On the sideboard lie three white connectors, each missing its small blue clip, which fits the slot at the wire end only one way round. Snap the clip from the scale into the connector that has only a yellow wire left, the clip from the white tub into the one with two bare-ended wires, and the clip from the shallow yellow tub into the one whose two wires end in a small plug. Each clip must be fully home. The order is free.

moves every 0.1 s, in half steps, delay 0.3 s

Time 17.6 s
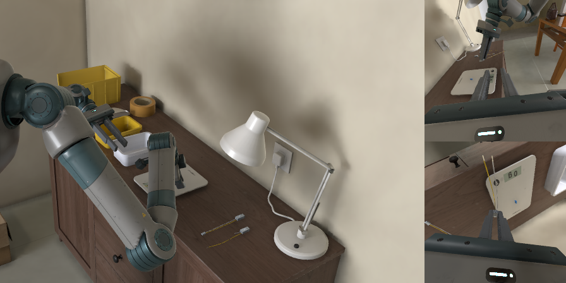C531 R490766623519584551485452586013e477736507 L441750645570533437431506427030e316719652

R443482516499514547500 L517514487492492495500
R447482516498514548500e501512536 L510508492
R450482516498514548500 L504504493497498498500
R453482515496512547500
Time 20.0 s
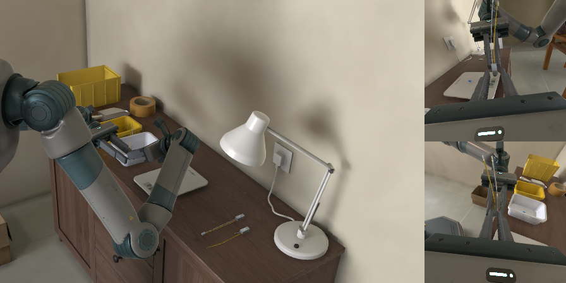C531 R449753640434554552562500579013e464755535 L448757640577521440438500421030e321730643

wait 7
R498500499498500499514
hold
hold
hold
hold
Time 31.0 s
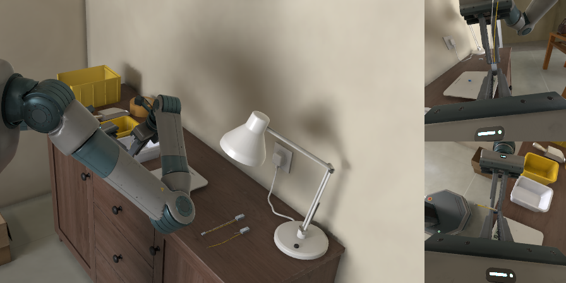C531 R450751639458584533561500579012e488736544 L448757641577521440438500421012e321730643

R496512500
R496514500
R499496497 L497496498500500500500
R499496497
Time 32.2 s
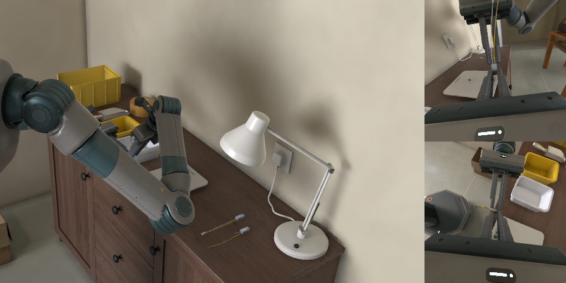C531 R450751639458584533561500579012e487736543 L448758641577522440438500421012e321729643

hold
hold
hold
R499494497
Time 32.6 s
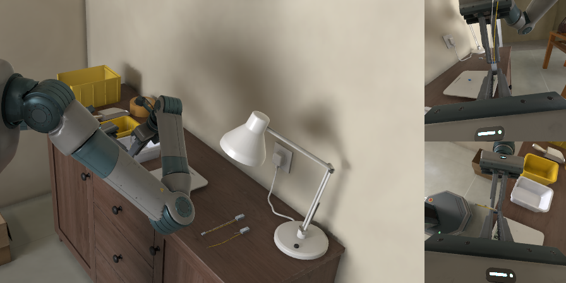C531 R450751639456584534561500579012e487736543 L448758641577522440439500421012e321729643

R499490497 L498496499499500497500
R499488497499500497500 L498494499
R499488497
R499488497 L498494496498500499500
R500488496498500499500 L498494496
hold
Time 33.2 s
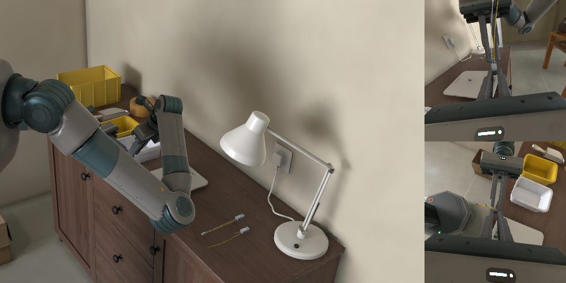C531 R450750639457584534561500579012e488736543 L448758641577521440439500421012e321730643

R499494497
hold
hold
L498496499501500498500
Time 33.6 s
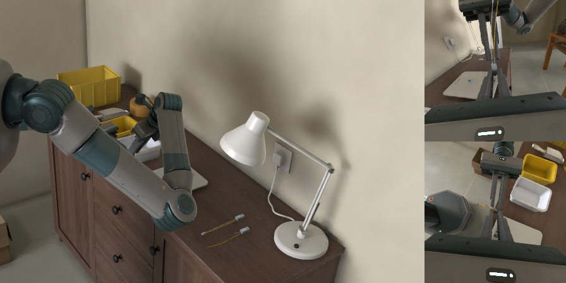C531 R450748639458584533561500579012e489735544 L448757641577521440439500421012e321730643

R497500498
R496502500
R496504500
R496506500
R496506500
R496508500
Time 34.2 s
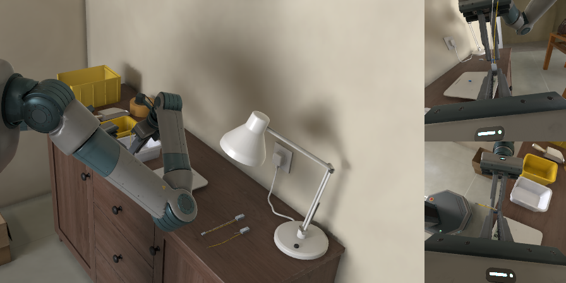C531 R450749639457584533561500579012e489735544 L448757641577520440439500421012e321730642

R496506500
R497506498
R497506498 L497498498
R497506498
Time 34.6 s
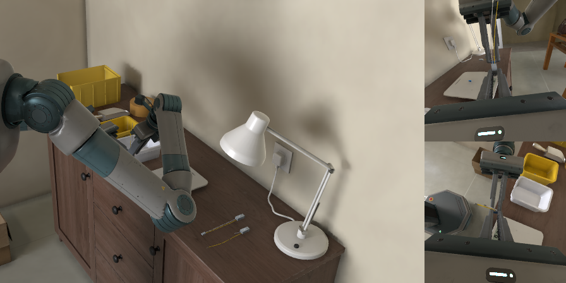C531 R450750639457584533561500579012e489735544 L448757641577521440439500421012e321730642

R496506500
R496506500
R496508500
R496510500
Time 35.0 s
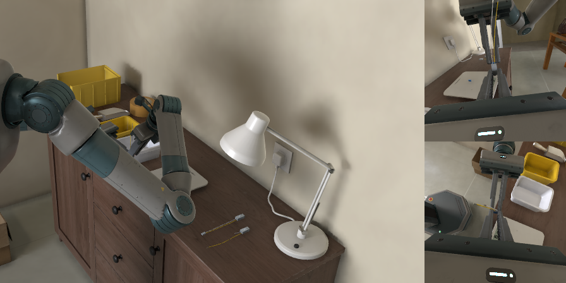C531 R450751639457584533561500579012e488736544 L448757641577521440439500421012e321730642

R496510500
R496512500
R496512500
R498498499500500500500 L497496498500500500500
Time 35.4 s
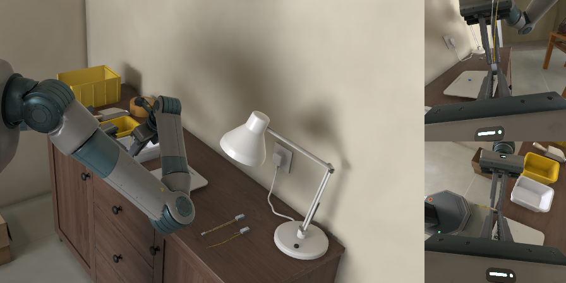C531 R450752639457584533562500579012e488736543 L448758641577522440439500421012e321730643

R499496497498500499500
hold
L497498498
hold
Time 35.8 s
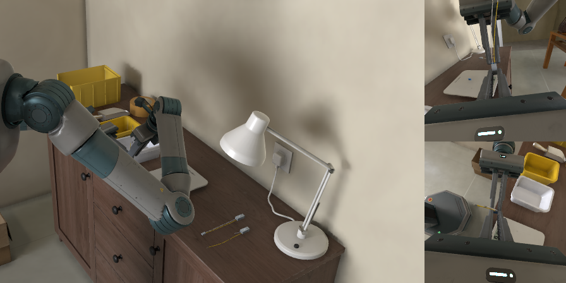C531 R450752639457584533561500579012e487737543 L448758641577522440439500421012e320730643

hold
R498496496
R499492497502500501500
hold
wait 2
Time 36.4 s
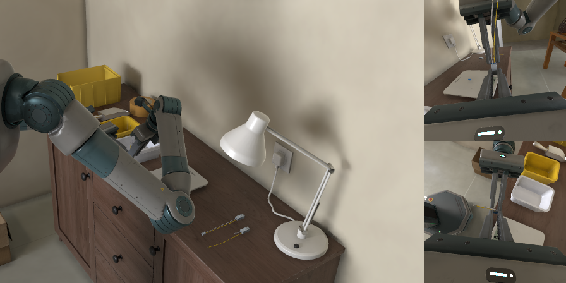C531 R450752639457584533562501579012e488736543 L448758641577522440439500421012e321729643

R499494497
R499492497
hold
L496502500
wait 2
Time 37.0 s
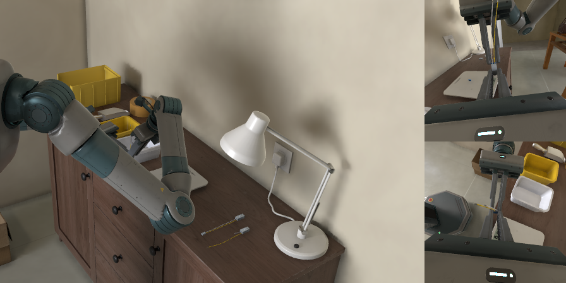C531 R450751639457584533562500579012e488736543 L448757641577522440439500421012e321730643

R498498499
R497500498500500500514
R497500498500500500511
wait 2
R498498499502500501500
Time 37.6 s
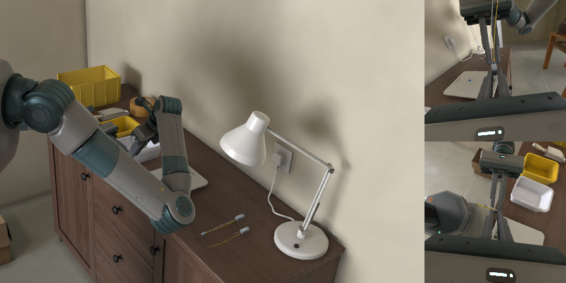C531 R450751639457584533562500579019e488736543 L448758641577522440439500421012e321730643

R498500499506500506500
R496502500512500515500
R496504500518500523500
R496506500522500528500
R496506500525500532500
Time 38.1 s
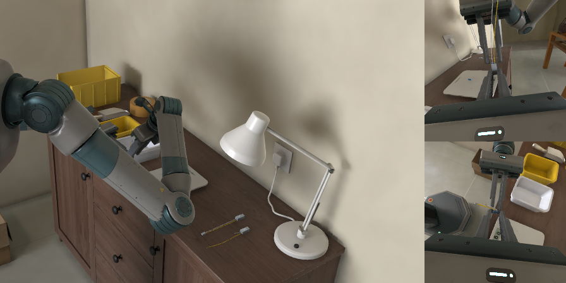C531 R450751639456583534561500579023e487737543 L448758641577522440439500421012e321730643

R496506500525500532500
R496504500522500528500
R497504501520502525500
R498502499515502517500
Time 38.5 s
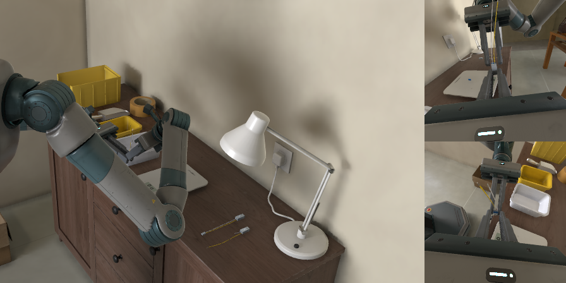C531 R449753639444571543561501579023e480743535 L448758641577522440439500421012e320730643

R498500499511500512500
R497500498506500506500
hold
hold
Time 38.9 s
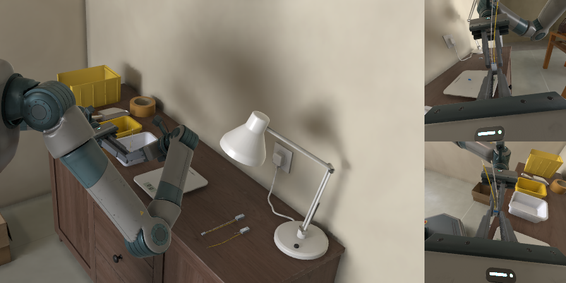C531 R449753640435558550561501579023e472749530 L448758641577522440439500421012e321730643

hold
R498496499500500500477
hold
hold
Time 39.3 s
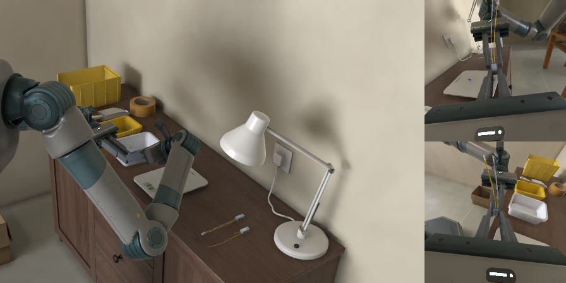C531 R449754640433553552562500579023e470750529 L448758641577522440439500421012e321730643

hold
L498498499500500500518
hold
hold
hold
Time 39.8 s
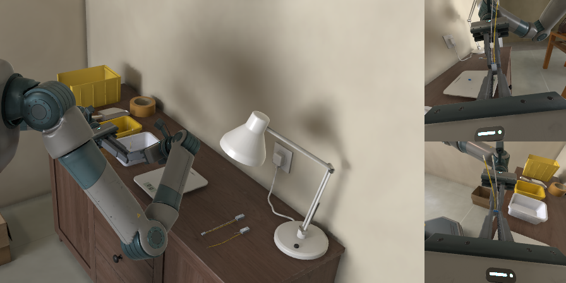C531 R449754640433553552562500579013e471750529 L448758641577522440439500421012e321730643

R506500490500498496500
R523502479502496489500
R538506470504494479500
R545508467503492469500e523478479
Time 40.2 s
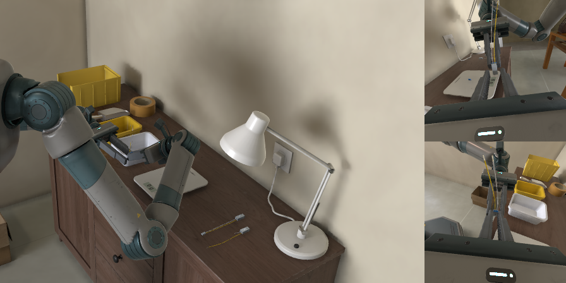C531 R449754640433553552561500579013e471750529 L448758641577522440439500421030e321729643

R545512470504490460500
R542514475505490456500
R540516478506488454500 L497498498
R539516480507488452500
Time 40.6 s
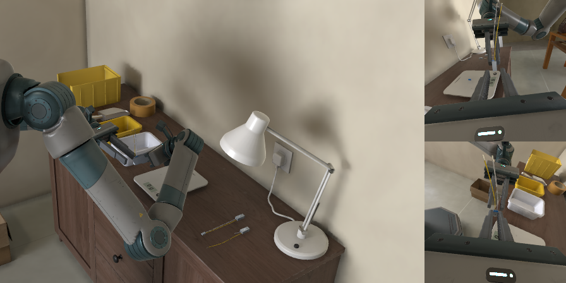C531 R455755635438560551558491581013e473747526 L448758641577522440439500421030e321729643

R538516481507488452500
R538516481505488451500
R537514483505490451500
R538512484505490451500
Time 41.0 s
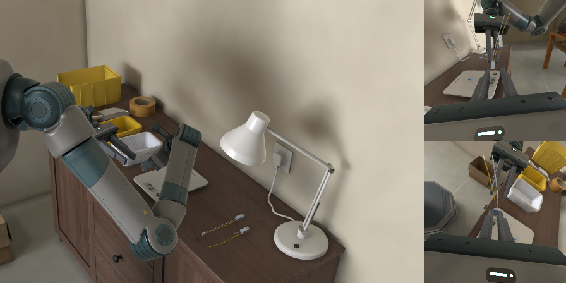C531 R462758632453573549548474584013e477743523 L448758641577522440439500421030e321730643

R538512484507488452500
R540512482507488452500
R542514482504488453500
R545512481504488453500
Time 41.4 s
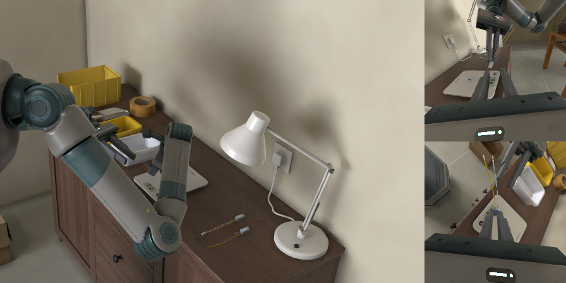C531 R469761629472582549534460585013e480739519 L448758641577522440439500421030e321730643

R547512482502486452500
R548512481502486452500
R551512483501486453500
R554512482499484452500
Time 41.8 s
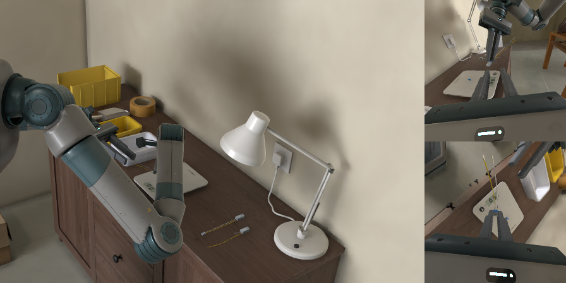C531 R476763627491586550515451586013e481736514 L448758641577522440439500421030e321730643

R558512480497484453500
R561514479497484453500
R566514478494484454500
R571514478493482455500
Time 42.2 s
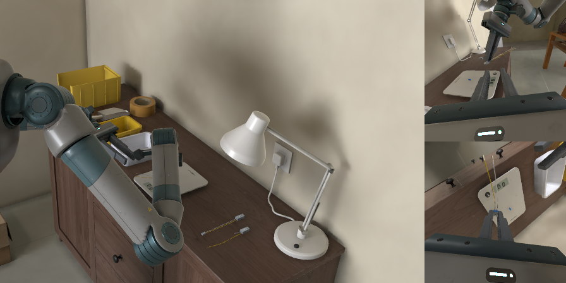C531 R485766624510586550494450586013e481733509 L448758641577522440439500421030e321730643

R576516477490482456500
R582518476487482456500
R584518475485480457500e521464485
R589518476482480458500e526460488
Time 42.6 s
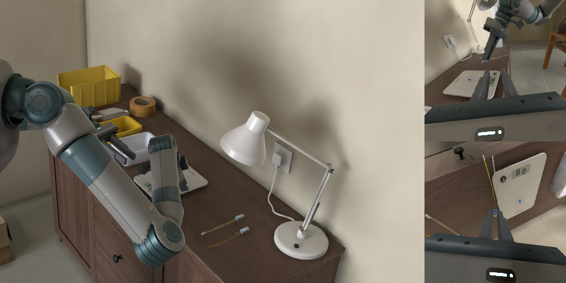C531 R496769621527583549473457586013e482729504 L448758641577522440439500421030e321730643

R590518477482482458500e526460493
R590516477481482459500
R582518479481484462500
R569518480485484467500
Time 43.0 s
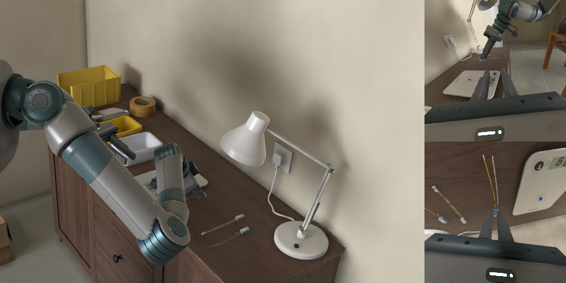C531 R509772617539579547456472585013e485723501 L448758641577522440439500421030e321730643

R553522484488488474500
R535526489491492480500
R519528493494494487500
R508530495
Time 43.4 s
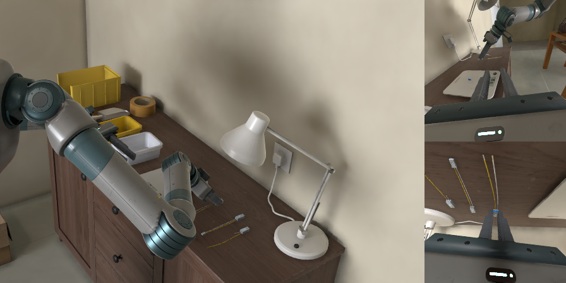C531 R525776614553573543443493582013e488718500 L448758641577522440439500421030e321729643

R501522498
hold
hold
hold
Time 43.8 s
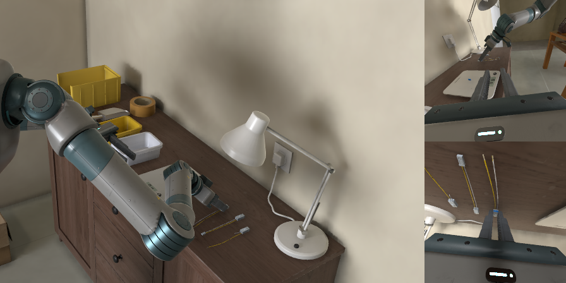C531 R528781613557571543440500580013e487719500 L448758641577522440439500421030e321729643

hold
R498498499500500500517
hold
hold
hold
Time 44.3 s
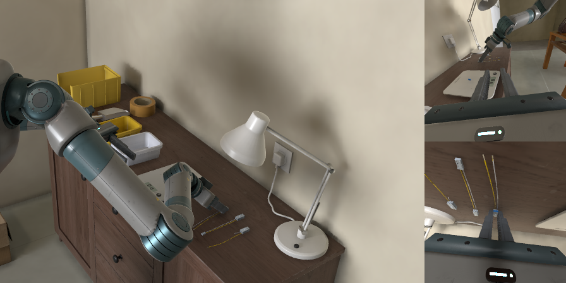C531 R528782613557571543440500580013e487720500 L448758641577522440439500421030e321729643

R498488499e510490504
R499470497e513482501
R508458491e518470495
R527456477e515462484
R543468466e509460475
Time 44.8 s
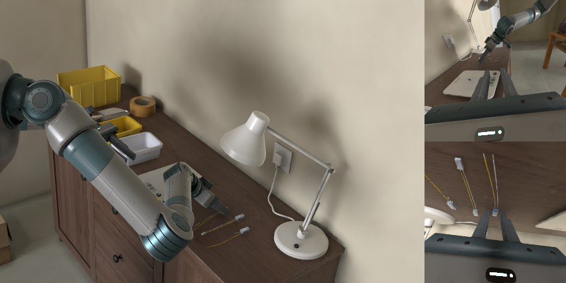C531 R528782613556571542440500580030e487720500 L448758641577522440439500421030e321730643

R556484457e504464472
R553498458e500472474
R545502462
R530502474
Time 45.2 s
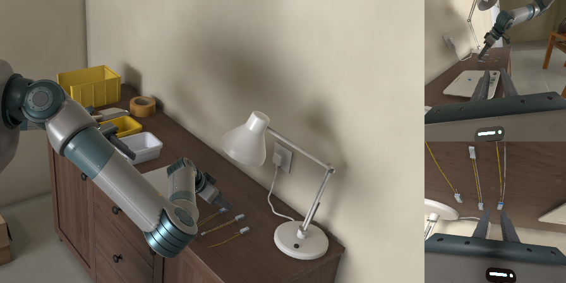C531 R532776610556571542440500580030e489714497 L448758641577522440439500421030e321730643

R517500485
hold
hold
hold
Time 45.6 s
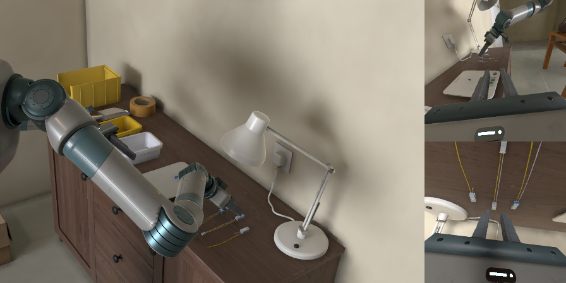C531 R540776604556571543440500580030e489710493 L448758641577522440439500421030e321730643

hold
R497512501 L499494497499500497500
R498526503 L499490497
R498536503 L499490497
R498534503
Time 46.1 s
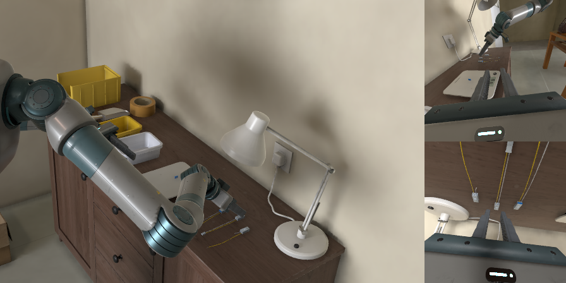C531 R541776603556571543440500580030e489710493 L448758641577522440439500421030e321730643

R497522501
hold
hold
hold
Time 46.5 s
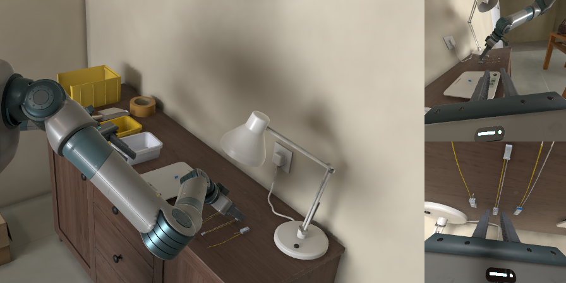C531 R541781604557571542440500580030e488713494 L448757641577521440439500421030e321730643

R498498499500500500471
hold
R499498497
hold
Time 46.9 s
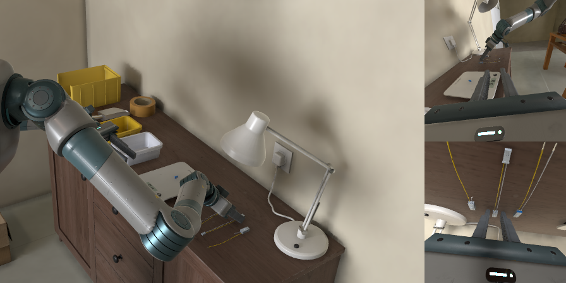C531 R541783604557571543440500580030e487714494 L448757641577521440439500421030e321730643

R499486497502502501500
R497466498503504507500e514476497
R482448503508508514500e515470495
R455442512511512524500e512474496
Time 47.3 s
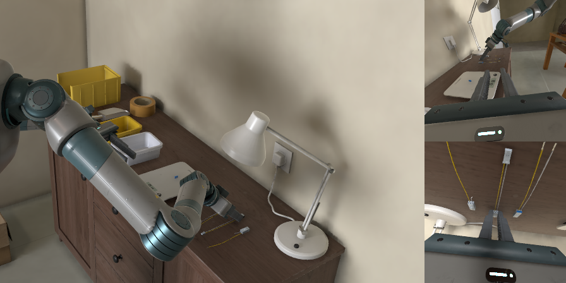C531 R541783604557571543440500580013e487714494 L448757641577521440439500421030e321730643

R426448519516516531500e503494499
R403460526520518536500e493514503
R390472532520518539500e489528507
R383476535520518539500e485536509
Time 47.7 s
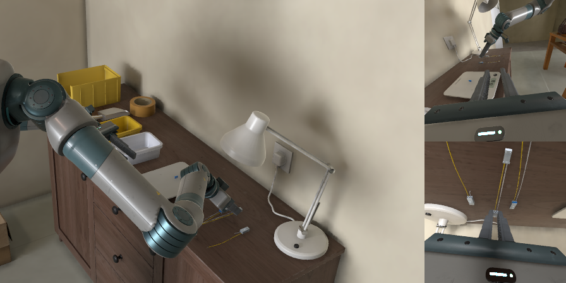C531 R537776605552574543444491583013e489711493 L448757641577521440439500421030e321730643

R383478535519518541500e485540516
R387478533518520542500e485540519
R393478531515520543500e491536525
R400480531512518545500
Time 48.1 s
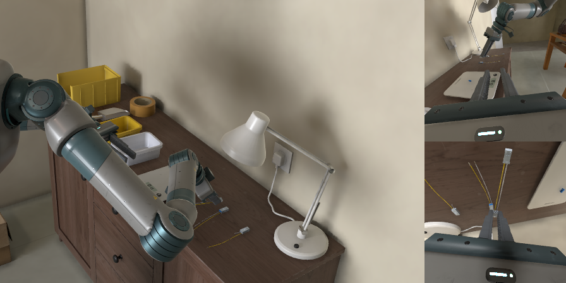C531 R520771611541579547458471586013e487714494 L448757641577521440439500421030e321730643

R405480530509516546500
R414482528506516546500
R417482526504516545500
R423482525503516547500
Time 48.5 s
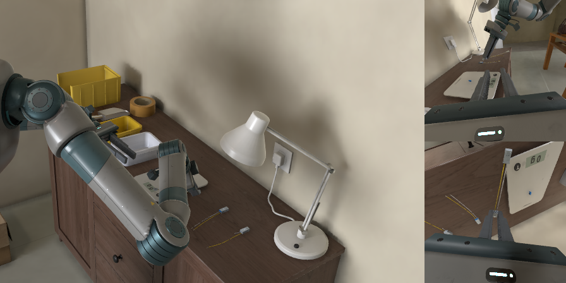C531 R502768616526583550477455586013e485721497 L448757641577521440439500421030e321730643

R427482525502516546500
R433482524501514548500
R436482523499514547500
R439482521498514548500e509510534
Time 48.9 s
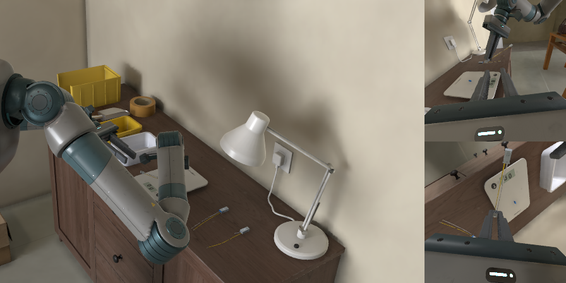C531 R489765621509586550498449586013e485725503 L448757641577521440439500421030e321730643

R441482519496512547500e507510533
R445482520496512547500
R447482521496512547500
R448480522496512547500
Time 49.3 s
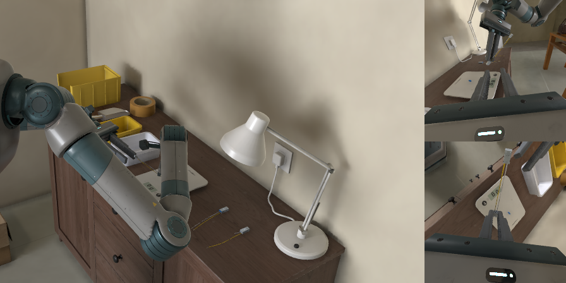C531 R480763624492586550517452586013e485728509 L448757641577521440439500421030e321730643

R448480522495512549500
R449480520493510548500
R448480519493510548500
R449478520494512546500
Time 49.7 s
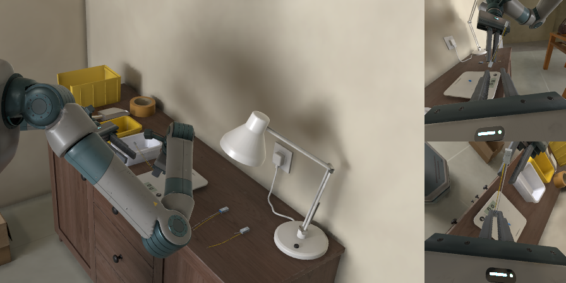C531 R470760628470582549537462585013e486730514 L448757641577521440439500421030e321730643

R449478520496512547500
R447476523496512547500
R446480525495510544500
R446482530496510540500
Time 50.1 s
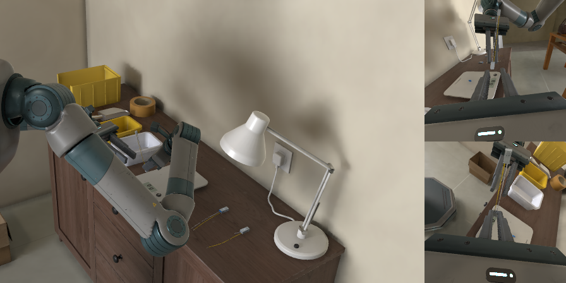C531 R462757632452573549551478583013e484734519 L448757641577521440439500421030e321730643

R450486530497508531500
R457488527499506523500
R468492520500504514500
hold
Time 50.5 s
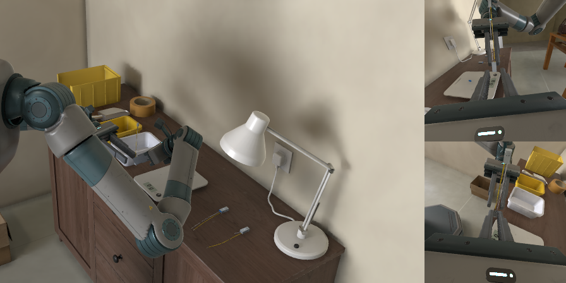C531 R455754636439562550559492581013e481739523 L448757641577521440439500421030e321730643

R491496504
hold
R498498499500500500500
R498498499
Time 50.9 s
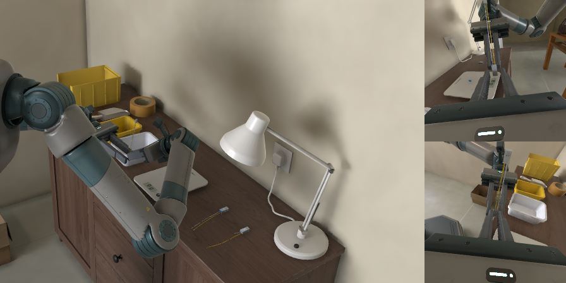C531 R449753640434555552561499579013e478743526 L448757641577521440439500421030e321730643

L497496498500500500470
hold
hold
L498498496
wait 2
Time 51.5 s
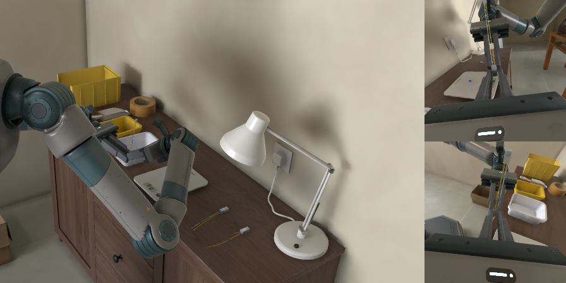C531 R449753640434555552561500579013e478743526 L448757641577521440439500421012e321730643

R498498499500500500514
hold
hold
hold
R506498490498502499500
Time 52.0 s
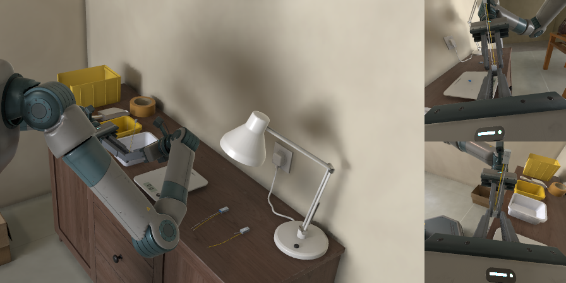C531 R449753640434555551561500579027e478743526 L448757640577521440439500421012e321730643

R523498479498502496500
R543498477493504493500 L489498498
R560498488489506488500 L475498498
R551498520485508483505e542468534 L453498499
R526502564481510481500e548470578 L433498500
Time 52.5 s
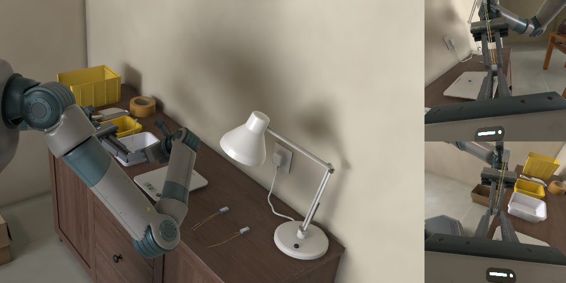C531 R451753639435556551562500578027e479742525 L448757641577521440439500421012e321730643

R493506597480512480500e541480614 L415498500
R468508614481512481500e530486632 L403498500
R453508619483510482500e512496642 L401498499
R446508619485510483500 L409498497
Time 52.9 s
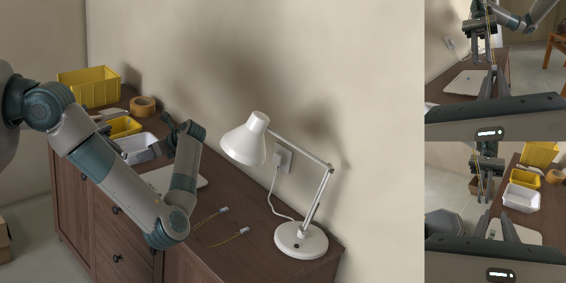C531 R458754643442566549565502576032e485737528 L441757641578521441439500421012e314731644

R443508620486510484500 L427498496
R443510620486508484500 L446498496
R442510622486508484500 L463498498
R442510622486508484500 L479498499
